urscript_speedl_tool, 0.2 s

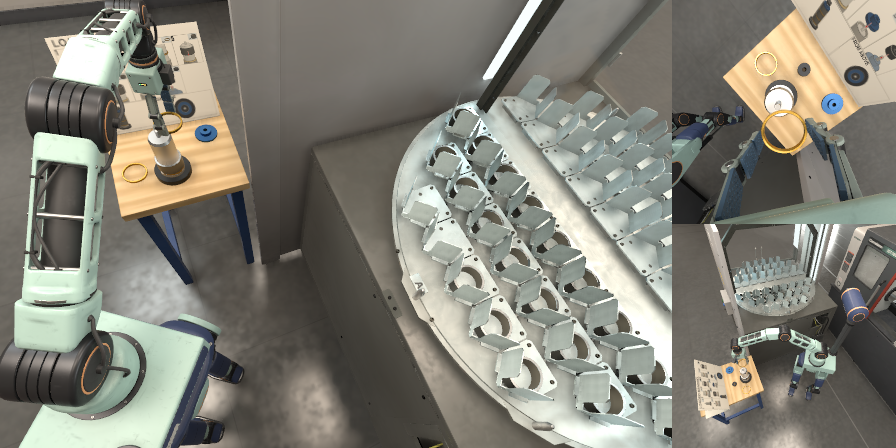R -357 781 706, -1 100 -1, 0 1 100, 74. Base. Camera 1032, 12 88 47, 99 -14 0

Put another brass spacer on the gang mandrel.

speedl(in_tool([0.125, -0.003, -0.003, 0.00, 0.00, 0.00]), a=5)
rq_move(135)
set_base([0.000, 0.000, 0.00])
